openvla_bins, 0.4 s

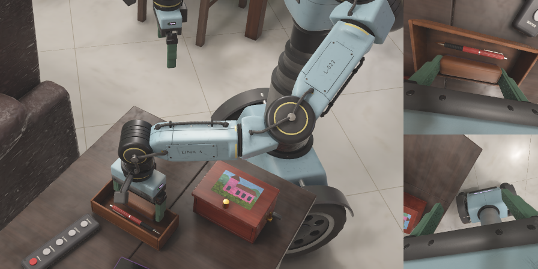R -85 -211 1225, -6 68 73, -23 -72 65, 110. L -141 158 1148, -6 68 73, -85 -42 32, 100. Camera 994, 6 -68 -73

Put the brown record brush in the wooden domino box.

128 128 128 128 128 128 255 126 136 137 128 128 128 224
